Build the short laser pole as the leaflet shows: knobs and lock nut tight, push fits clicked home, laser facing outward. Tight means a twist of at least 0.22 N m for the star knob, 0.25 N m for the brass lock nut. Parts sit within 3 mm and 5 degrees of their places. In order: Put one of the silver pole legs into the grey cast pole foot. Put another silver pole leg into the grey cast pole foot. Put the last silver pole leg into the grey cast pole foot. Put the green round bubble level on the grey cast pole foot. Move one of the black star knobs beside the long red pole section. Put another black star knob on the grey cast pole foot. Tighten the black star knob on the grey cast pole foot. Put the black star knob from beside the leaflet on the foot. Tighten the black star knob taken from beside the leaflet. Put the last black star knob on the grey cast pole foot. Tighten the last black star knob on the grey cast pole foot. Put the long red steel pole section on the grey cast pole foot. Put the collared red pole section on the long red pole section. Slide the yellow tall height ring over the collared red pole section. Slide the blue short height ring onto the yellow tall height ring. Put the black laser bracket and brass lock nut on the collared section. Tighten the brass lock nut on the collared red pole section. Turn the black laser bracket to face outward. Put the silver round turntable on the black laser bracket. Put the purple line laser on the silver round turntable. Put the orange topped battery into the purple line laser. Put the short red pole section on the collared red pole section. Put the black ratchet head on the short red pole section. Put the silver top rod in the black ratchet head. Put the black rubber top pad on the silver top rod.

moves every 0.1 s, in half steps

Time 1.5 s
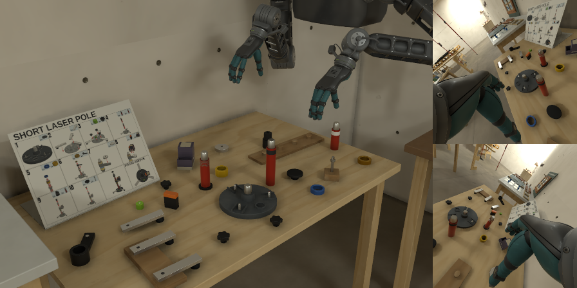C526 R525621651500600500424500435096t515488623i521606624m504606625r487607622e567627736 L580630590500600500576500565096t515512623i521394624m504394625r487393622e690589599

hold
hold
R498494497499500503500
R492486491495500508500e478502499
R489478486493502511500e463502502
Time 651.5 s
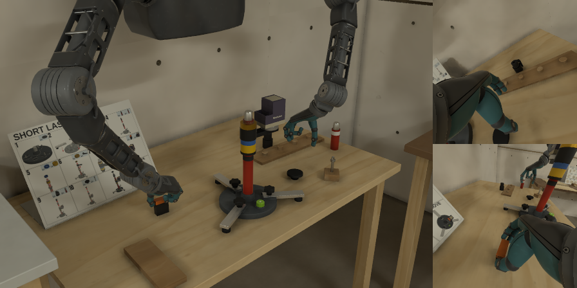C526 R453689558477591536584500554046t515516624i524577626m506577625r490540566e420574479 L571673628500600500580500440074t515498625i524408626m506408625r490460566e603552658

Rt500504500i500494500m500495500
Rt500504500i500494500m500495500
Rt500504500i500494500m500495500
Rt500499500i500498500m501500500
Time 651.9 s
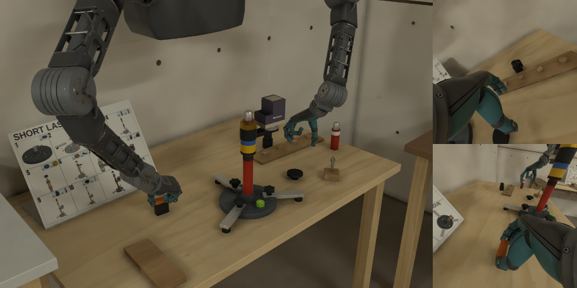C526 R453689558477591536584500554039t515518624i524572626m506572626r490540566e420574479 L571673628500600500580500440074t515498625i524408626m506408625r490460566e603552658

Rt500506499i499497499m500498499r500500499
Rt501512498i499495498m500496498r500500497
Rt501516497i499493498m500494498
Rr500500497
Ri499492499m500493499r500500497
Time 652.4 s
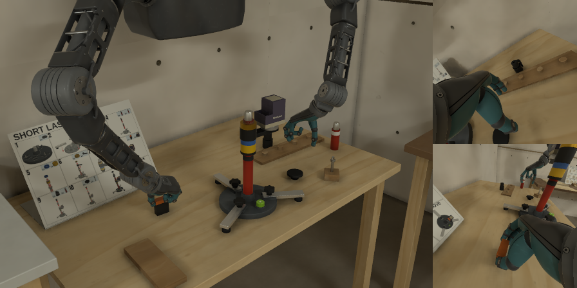C526 R453689558477591536584500554037t515520624i524572625m506572625r490540562e420574479 L571673628500600500580500440074t515498625i524408626m506408625r490460566e603552658

hold
Rr500500497
hold
Rr500501497
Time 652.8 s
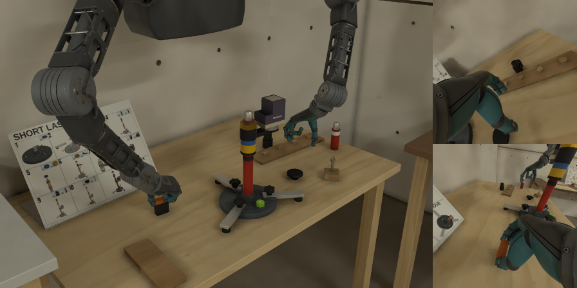C526 R453689558477591536584500554037t515519624i524571626m506572625r490540558e420574479 L571673628500600500580500440074t515498625i524408626m506408625r490460566e603552658

hold
hold
R500496500r500501499
R500492500
R500488500
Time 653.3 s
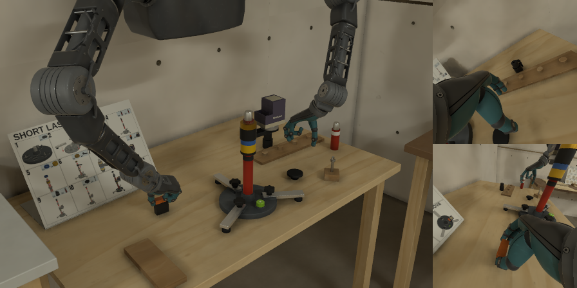C526 R453688558477591536584500554037t515519624i524571626m506572625r490542557e420574479 L571673628500600500580500440074t515498625i524408626m506408625r490460566e603552658

R501486502r500501499
R501484502
R500484500
R500486500
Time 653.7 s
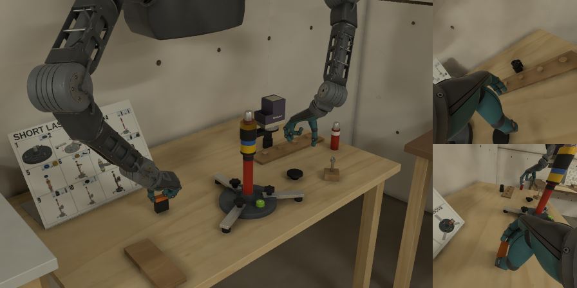C526 R453685558477591536584500554037t515519624i524571626m506572626r490543556e419571477 L571673628500600500580500440074t515498625i524408626m506408625r490460566e603552658

R500492500
R500496500
hold
hold
hold
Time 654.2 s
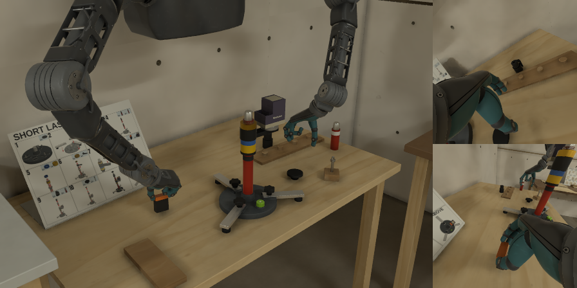C526 R453684558477591536584500554036t515520624i523570625m506572626r490543556e418571477 L571673628500600500580500440074t515498625i524408626m506408625r490460566e603552658

R500504500
R500510500
R501510502
R501508502
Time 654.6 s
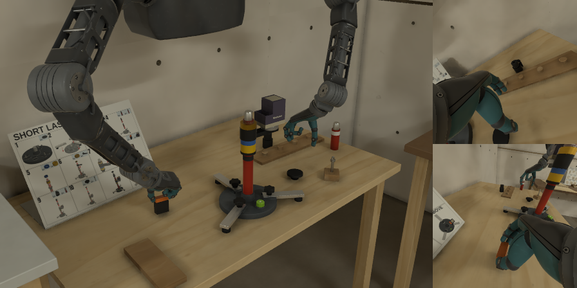C526 R453686558477591536584500554036t515520624i523570625m506572626r490543556e419572478 L571673628500600500580500440074t515498625i524408626m506408625r490460566e603552658

R499508498
R499506498
hold
R500502500
hold
R500500500
Ri500494499m499492497r500501500
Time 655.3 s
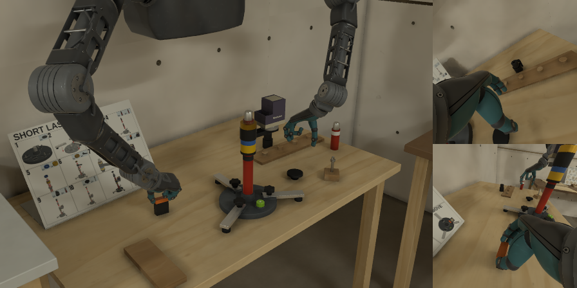C526 R453686558477591536584500554036t515520624i524570625m506572626r490543556e419572478 L571673628500600500580500440074t515498625i524408626m506408625r490460566e603552658

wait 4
Rt501512498i499495499m500494498
Rt500505499i500498499m500497499
Rt500499500i500501500m500501500
Rt500497500i500503500m500503500
Rt500496500i500505500m500505500
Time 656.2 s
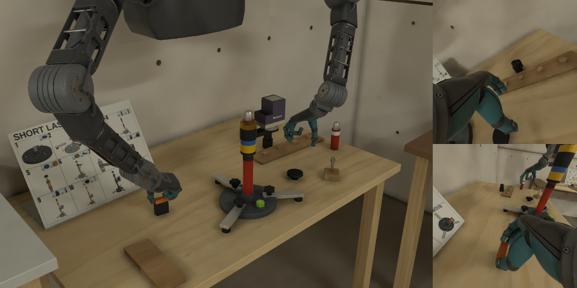C526 R453686558477591536584500554040t515518624i524571625m506574626r490543556e419572478 L571673628500600500580500440074t515498625i524408626m506408625r490460566e603552658

Rt500490500i500513500m500510500r500498504
Rt500492500i500510500m500508500r500497506
Rt500497500r500497507
Rr500499505
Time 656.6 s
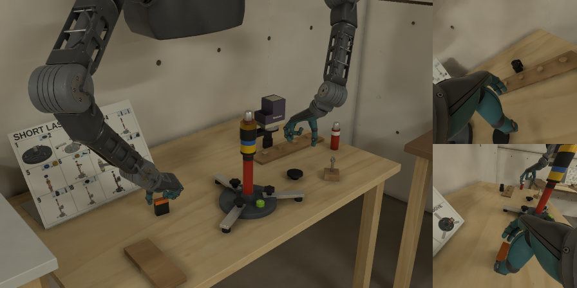C526 R453687558477591536584500554058t515509624i524583625m506583626r490540562e419572478 L571673628500600500580500440074t515498625i524408626m506408625r490460566e603552658

Rr500500504
hold
hold
R501510497504506502500
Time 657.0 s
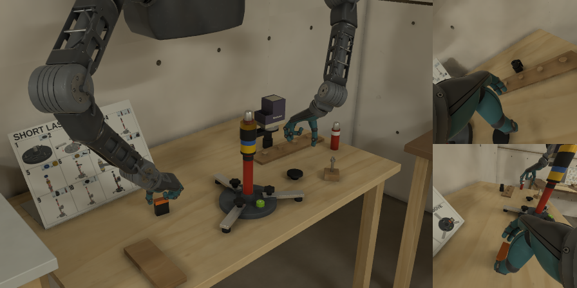C526 R453686558477591536584500554057t515511624i524583625m506583626r490540566e419572478 L571673628500600500580500440074t515498625i524408626m506408625r490460566e603552658

R500520493508510505500
R501526494507508503500
R502526499
R498516501
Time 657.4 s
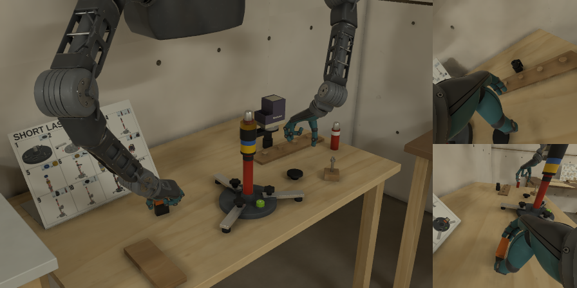C526 R453691557477588541587500549057t515511624i524583625m506583626r490540566e421576480 L571673628500600500580500440074t515498625i524408626m506408625r490460566e603552658

hold
R499500498
hold
hold
R500500500501502502500
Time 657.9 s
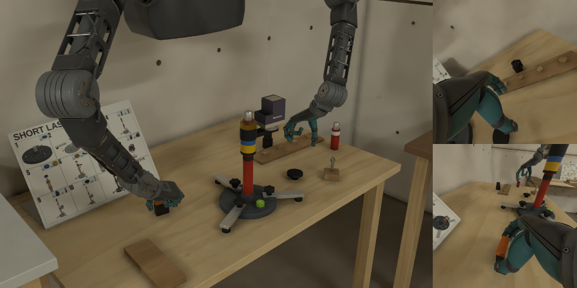C526 R453692557477589541587500549057t515511624i524583625m506583626r490540566e421576480 L571673628500600500580500440074t515498625i524408626m506408625r490460566e603552658

R501500497501504502500
hold
hold
hold
Rt500506500i500495500m500495500
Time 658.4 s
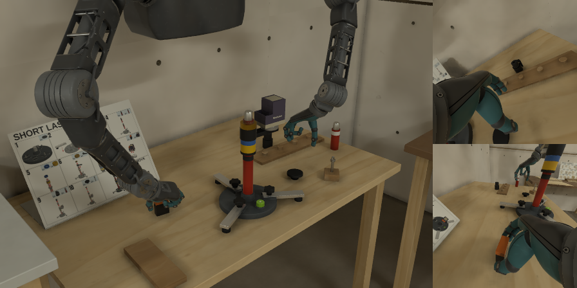C526 R453692557477588541588500548057t515511624i524583625m506583626r490540566e421576480 L571673628500600500580500440074t515498625i524408626m506408625r490460566e603552658

hold
Ri500495500m500495500
Rt500504500i500495500m500495500
Rt500504500i500495500m501495500
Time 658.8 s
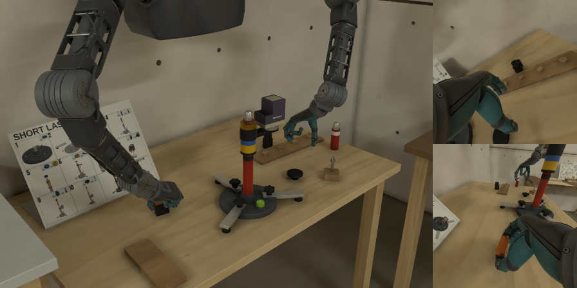C526 R453692557477588541588500548045t515517624i524577625m506577626r490540566e421576480 L571673628500600500580500440074t515498625i524408626m506408625r490460566e603552658

Ri500495500m501495500
Rt500504500i500495500m500494500
Rt500499500i500499500m500499500
Rt501505500i499498500m500498499
Rt501512498i499496499m500496498r500500497
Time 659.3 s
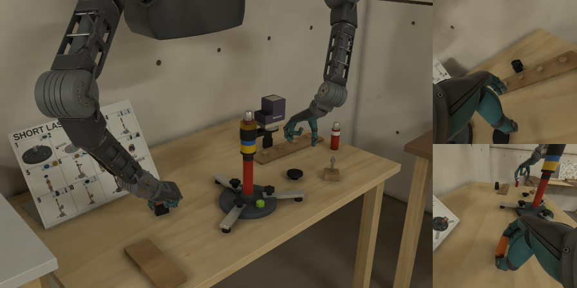C526 R453692557477588541588500548040t515518624i524573626m507573626r490540566e421576480 L571673628500600500580500440074t515498625i524408626m506408625r490460566e603552658

Rt501516497i499494498m500494497
Rt501514497r500500497
Rt501515497i499492499m499492498r500500497
hold
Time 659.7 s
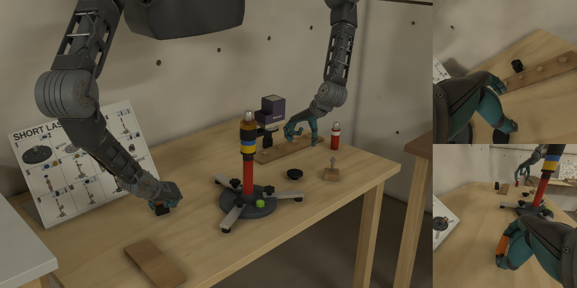C526 R453692557477588541588500548037t515520624i524573625m507573625r490540562e421576480 L571673628500600500580500440074t515498625i524408626m506408625r490460566e603552658

Rr500500497
Rm500492498r500501497
hold
hold
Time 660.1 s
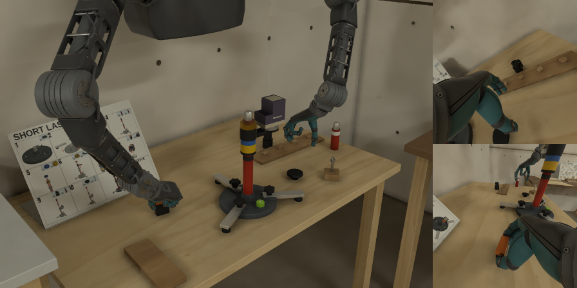C526 R453692557477588541588500548037t515520624i523572626m506572625r490541558e421576480 L571673628500600500580500440074t515498625i524408626m506408625r490460566e603552658

R499492498t500514497r500501498
R500486500
R500482500
R500482500
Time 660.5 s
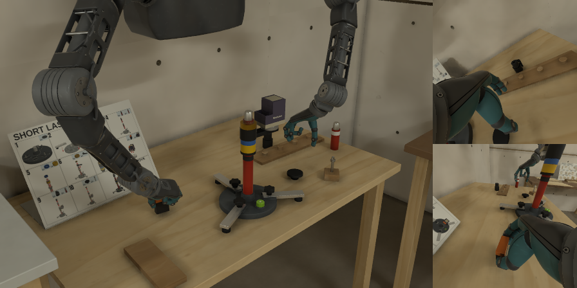C526 R453689557477588541588500548037t514520624i523572626m506572625r490542556e420574479 L571673628500600500580500440074t515498625i524408626m506408625r490460566e603552658

R499488498
hold
hold
hold
R502496499 L500496500
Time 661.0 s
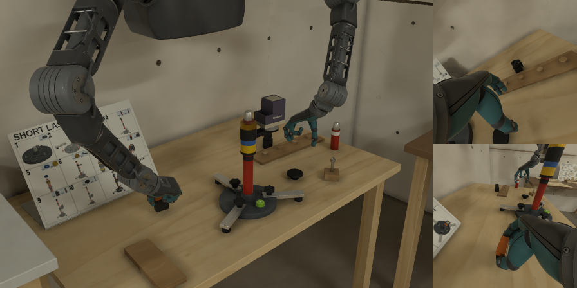C526 R453688556477588541588500548037t514520624i523572626m506572625r490542556e419573478 L571673628500600500580500440074t515498625i524408626m506408625r490460566e603552658

R500486500e500486500 L500486500e500486500
R500472500e501472502 L500472500e499472498
R502460499e500460500 L500460500e500460500
R502450499e498454497 L500450500e500454504
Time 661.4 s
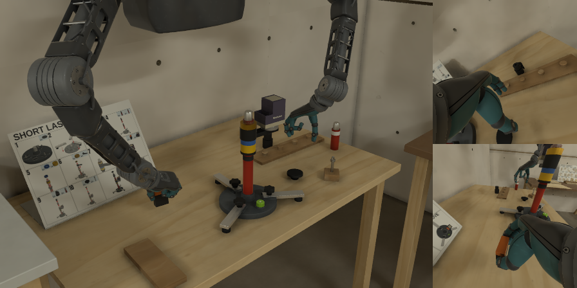C526 R453682556477588541588500548037t514520624i523572626m506572625r490542556e419567478 L571667628500600500580500440074t515498625i524408626m506408625r490460566e603547658

R500450500e495452496 L500450500e500454504
R500456500e499458498 L500456500e500458500
R500460500e500460500 L500462500e500462500
R500462500e500460500 L500462500e500462500
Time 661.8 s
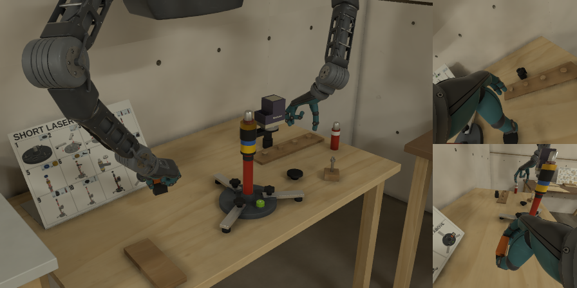C526 R453672556477588541588500548037t514520624i523572626m506572625r490542556e419558478 L571657628500600500580500440074t515498625i524408626m506408625r490460566e603537659

R498462501e501462502 L500462500e499462498
R500458500e500458500 L500460500e500460500
R502460499e500460500 L500460500e501460497
R500462500e502462499 L500462500e501462497
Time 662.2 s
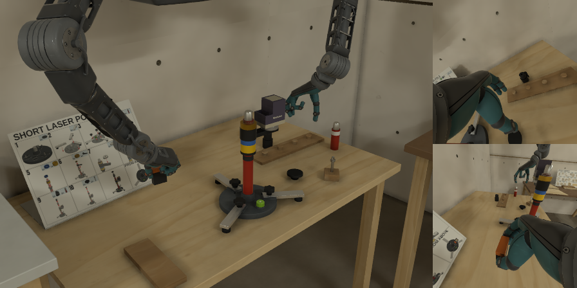C526 R453663556477588541588500548037t514520624i523572626m506572625r490542556e419549478 L571648628500600500580500440074t515498625i524408626m506408625r490460566e603528659

R500466500e503464501 L500466500e499466498
R500474500e505470504 L500476500e499472494
L500490500
hold
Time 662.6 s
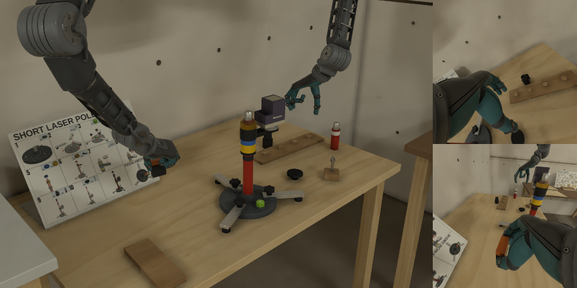C526 R453658556477588541588500548037t514520624i523572626m506572625r490542556e420543478 L571643627500600500580500440074t515498625i524408626m506408625r490460566e603522658

hold
hold
hold
R508482505500504500500
